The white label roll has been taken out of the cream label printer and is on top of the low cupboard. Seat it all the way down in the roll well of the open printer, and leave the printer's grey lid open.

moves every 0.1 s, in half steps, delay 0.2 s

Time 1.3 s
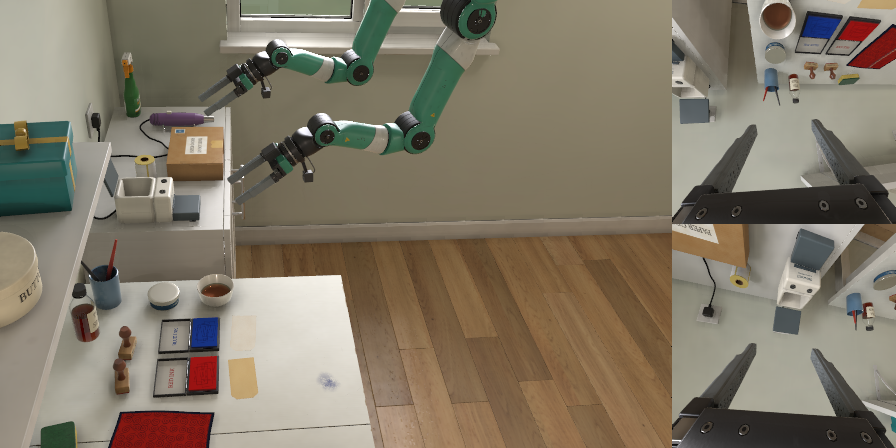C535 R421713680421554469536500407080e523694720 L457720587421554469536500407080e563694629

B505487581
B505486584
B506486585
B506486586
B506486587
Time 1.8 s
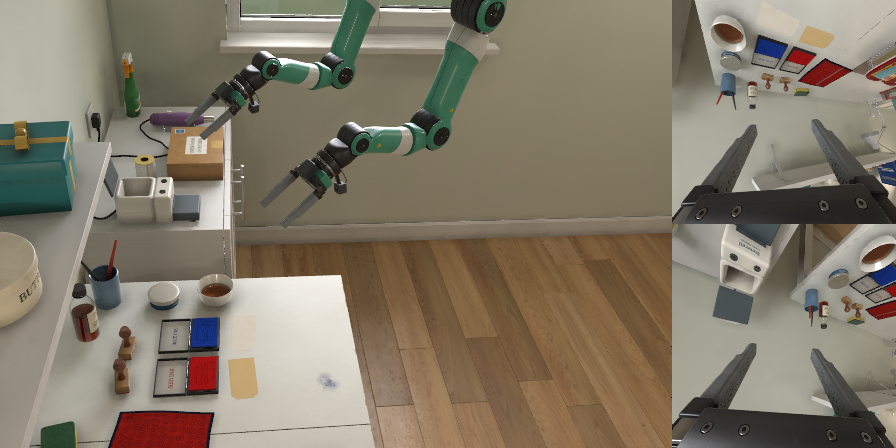C535 R423713643433554448562500421080e509694711 L485720565434554448562500421080e574694635

B505486586
B505486584
B505487582
B505487579
B505488574
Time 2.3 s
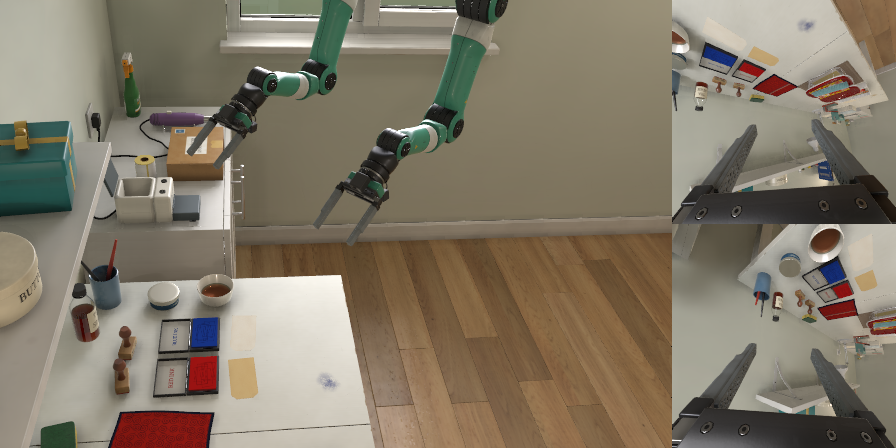C535 R436713607453554430583500444080e498694698 L519720551453554430583500444080e583694645

B505489569
B504490563
B503490557
B503491550
B503493543
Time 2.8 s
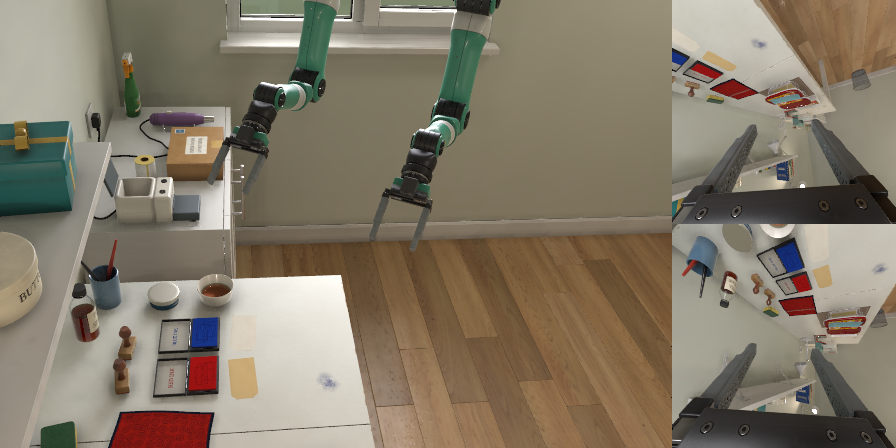C535 R455713581472554421594500467080e492694685 L549720548472554421594500467080e587694655

B502496536
B500498528
B500500519
B500500510
hold
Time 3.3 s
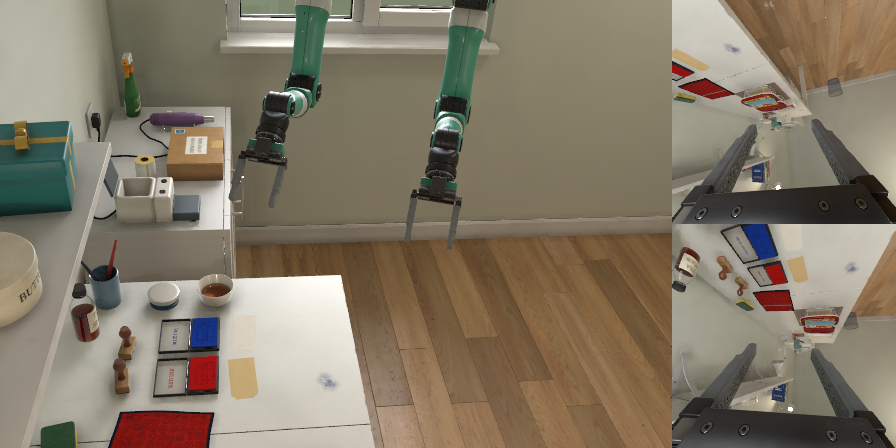C535 R469713569483554417598500480080e491694678 L566720549483554417598500480080e589694660

hold
hold
hold
E493500
E473501
E442503
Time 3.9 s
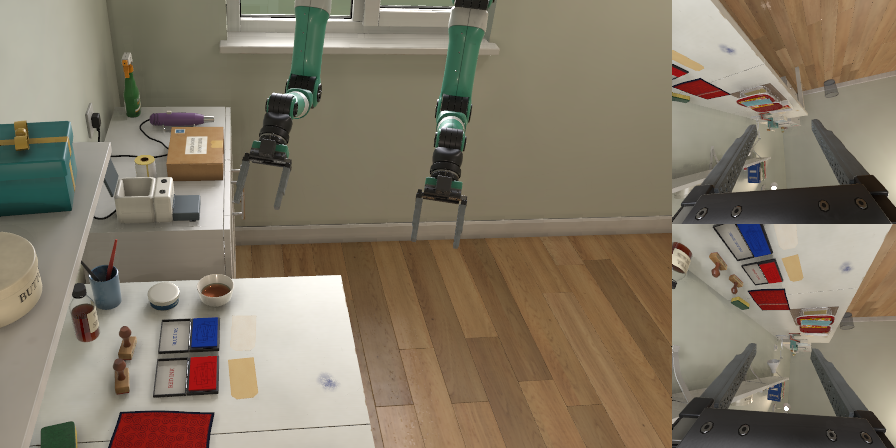C535 R470713568484554417598500481080e491694678 L568720549484554417598500481080e589694660

E407505
E377506
E357507
E348507
E352507
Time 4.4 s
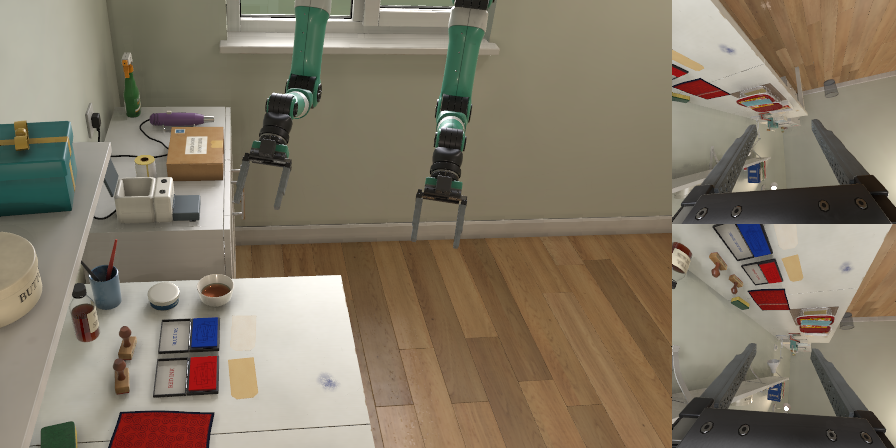C535 R470713568484554417598500481080e491694678 L568720549484554417598500481080e589694660

E368506
E394505
E430504
hold
hold
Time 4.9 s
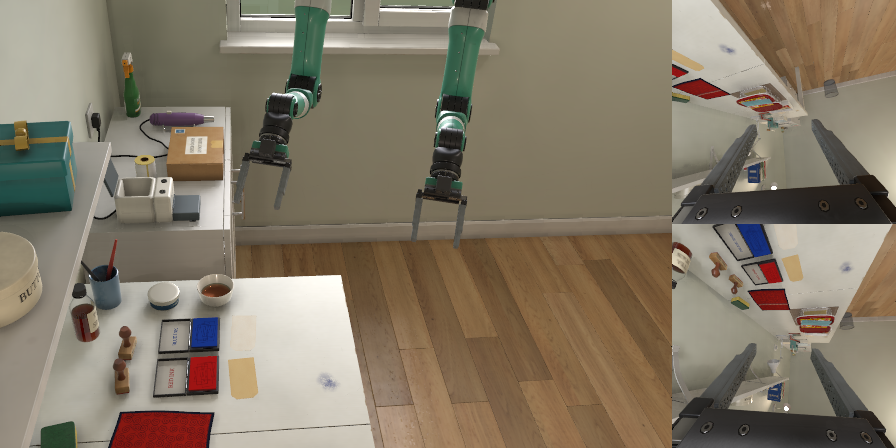C535 R470713568484554417598500481080e491694678 L568720549484554417598500481080e589694660

hold
hold
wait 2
R496500500
R480502504500504500500
R461506507500508500500
